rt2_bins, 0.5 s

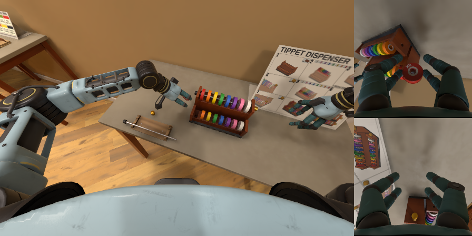R 392 -520 105, 15 13 -98, -93 35 -10, 52, tips 18 -34 131, 19 34 131, -19 33 131, -19 -34 131. L 489 -30 115, 22 -56 -80, 73 64 -25, 40, tips 19 28 131, 19 -28 131, -19 -28 131, -19 28 131. Base. Head 0 58. Camera 122 -2 541, 53 0 -85, 0 -100 0

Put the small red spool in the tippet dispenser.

0 128 128 128 128 128 128 134 128 128 128 128 128 128 128 128 128 128 128 128 116 120 132 159 102 69 165 128 128 128 128 128 128 128 128 128 128 128 128 128 128 128 128 128
